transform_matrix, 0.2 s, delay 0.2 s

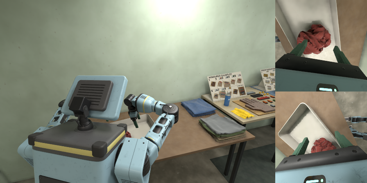R 483 -119 267, 10 -16 -98, -99 -8 -9, 89. L 522 148 271, 7 17 -98, 99 8 9, 89. Base. Camera -336 -401 906, 87 28 -40, 26 -96 -9
right matrix: 0.069 -0.992 0.103 0.483 -0.984 -0.085 -0.159 -0.119 0.167 -0.091 -0.982 0.267; gripper: 0.089
left matrix: -0.097 0.993 0.070 0.522 0.982 0.084 0.170 0.148 0.163 0.086 -0.983 0.271; gripper: 0.089
base: 0.000 0.000 0.000

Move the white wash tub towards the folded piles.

right matrix: 0.248 -0.964 0.096 0.447 -0.963 -0.256 -0.085 -0.068 0.106 -0.071 -0.992 0.228; gripper: 0.068
left matrix: -0.259 0.966 0.018 0.572 0.961 0.256 0.104 0.166 0.096 0.044 -0.994 0.230; gripper: 0.068
